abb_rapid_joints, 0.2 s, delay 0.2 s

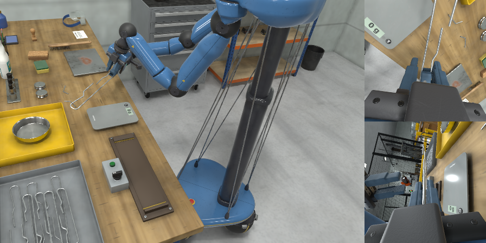R joints -17 38 39 89 -75 -35, 598 168 1056, -4 100 -9, 38 -6 -92, 9. L joints 2 19 117 0 -115 87, 562 230 1113, 35 0 -94, 93 -2 35, 29. Torso joints 787. Camera -113 1382 1879, 20 -76 -62, -94 -34 11
T_ROB_R: MoveAbsJ [-17.0,37.7,38.8,88.6,-74.7,-35.2], vmax, fine, tool0;
T_ROB_R: g_MoveTo 9.2;
T_ROB_L: MoveAbsJ [1.9,19.3,116.6,0.5,-115.1,87.1], vmax, fine, tool0;
T_ROB_L: g_MoveTo 28.5;
Set_torso [786.5];

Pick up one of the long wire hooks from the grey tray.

T_ROB_R: MoveAbsJ [-14.7,30.3,52.7,87.8,-72.6,-27.6], vmax, fine, tool0;
T_ROB_R: g_MoveTo 0.0;
T_ROB_L: MoveAbsJ [1.5,18.8,117.0,0.8,-113.5,83.1], vmax, fine, tool0;
T_ROB_L: g_MoveTo 33.2;
